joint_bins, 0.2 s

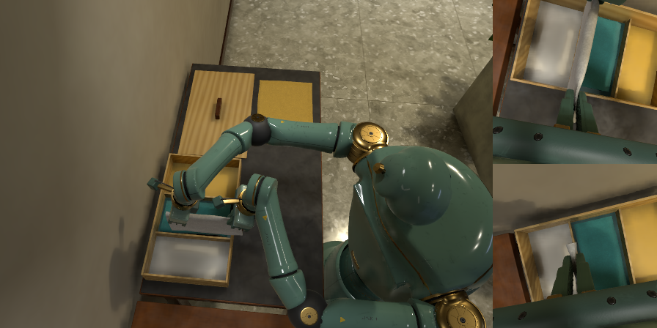R joints 103 27 -71 74 110 -123 103, 673 -201 976, 30 -10 -95, -32 -95 0, 7. L joints 98 -14 -68 77 103 -127 108, 522 -151 976, 36 -12 -93, -32 -95 0, 6. Torso joints 211. Base. Camera 573 249 1958, -12 -50 -86, -97 23 0

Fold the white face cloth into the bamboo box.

128 127 128 128 128 128 128 15 128 129 128 129 128 128 128 17 128 139 130 128
